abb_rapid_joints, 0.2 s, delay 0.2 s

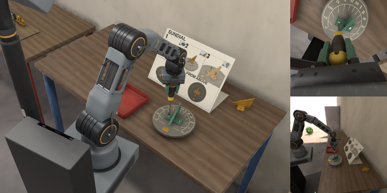R joints 13 23 107 0 50 -46, 485 -100 1057, 1 0 -100, 54 -84 0, 31. Torso joints 595. Base. Camera -531 -476 1982, 66 33 -67, 47 -88 3
MoveAbsJ [13.3,22.8,107.3,0.0,49.7,-46.1], vmax, fine, tool0;
g_MoveTo 31.4;
Set_torso [595.3];
Set_base [0.0,0.0,0.0];

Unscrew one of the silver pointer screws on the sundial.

MoveAbsJ [13.4,22.6,107.9,0.2,49.6,-102.6], vmax, fine, tool0;
g_MoveTo 0.7;
